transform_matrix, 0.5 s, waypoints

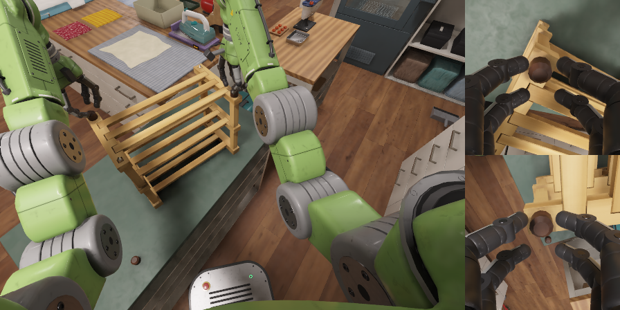R 642 -121 373, 0 0 -100, 92 39 -1, 25, tips 19 -21 146, 18 21 147, -18 21 146, -18 -21 146. L 623 326 373, 0 0 -100, 83 -56 0, 25, tips 19 21 147, 18 -21 146, -18 -21 147, -18 21 147. Base. Camera 105 -12 801, 54 -10 -84, -19 -98 0
right matrix: -0.392 0.920 -0.004 0.642 0.920 0.392 -0.004 -0.121 -0.002 -0.005 -1.000 0.373; gripper: 0.025; thumb: 0.019 -0.021 0.146; index: 0.018 0.021 0.147; middle: -0.018 0.021 0.146; ring: -0.018 -0.021 0.146
left matrix: 0.562 0.827 0.002 0.623 0.827 -0.562 0.000 0.326 0.001 0.002 -1.000 0.373; gripper: 0.025; thumb: 0.019 0.021 0.147; index: 0.018 -0.021 0.146; middle: -0.018 -0.021 0.147; ring: -0.018 0.021 0.147
base: 0.000 0.000 0.000

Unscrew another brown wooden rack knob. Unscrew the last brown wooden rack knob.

right matrix: -0.006 1.000 0.000 0.641 1.000 0.006 0.002 -0.122 0.002 0.000 -1.000 0.354; index: 0.018 0.020 0.146; middle: -0.018 0.020 0.147; ring: -0.018 -0.021 0.147
left matrix: 0.562 0.827 0.002 0.620 0.827 -0.562 0.000 0.326 0.002 0.001 -1.000 0.353; gripper: 0.026; thumb: 0.018 0.020 0.147; index: 0.018 -0.021 0.147; ring: -0.018 0.020 0.147
